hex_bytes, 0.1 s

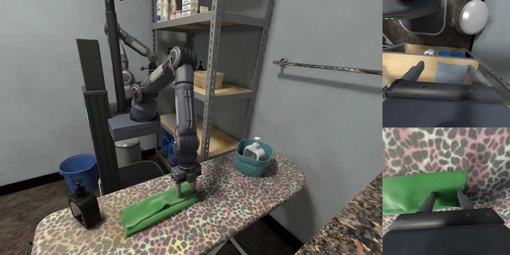R 1 530 559, 0 100 0, 84 0 54, 56. L -290 299 1452, 0 100 0, -53 0 85, 110. Camera 1197, 2 41 91, 100 -4 0

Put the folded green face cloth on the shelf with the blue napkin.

8048058128008008007ED800800800800800800000
